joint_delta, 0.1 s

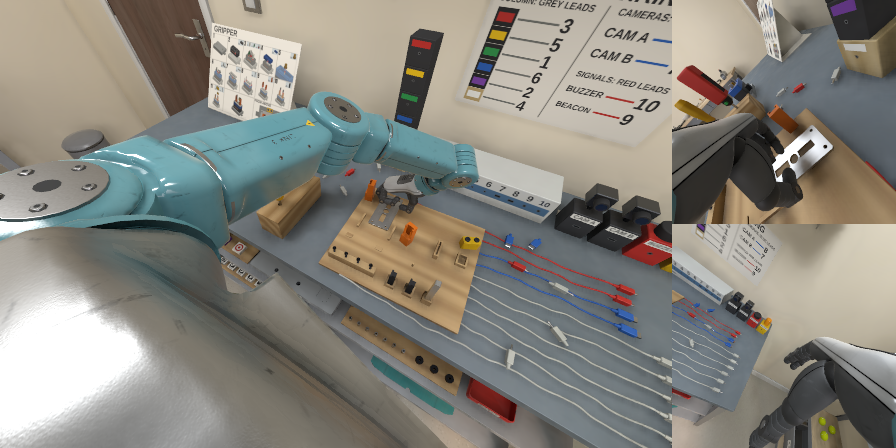R joints 106 93 -63 115 -88 91 -158, 369 -449 405, 0 0 -100, 100 0 0, 96, tips 15 -12 123, 21 106 124, 4 106 125. L joints 81 17 -107 53 71 -97 147, 539 272 40, 0 0 -100, 28 -96 0, 14, tips 17 -27 107, 17 -67 108, 6 -43 74. Torso joints 380. Base. Head 45 52. Camera 98 53 569, 43 43 -79, 71 -71 0

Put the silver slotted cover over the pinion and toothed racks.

L484484500468494513492499t500500499i499500500m500500500
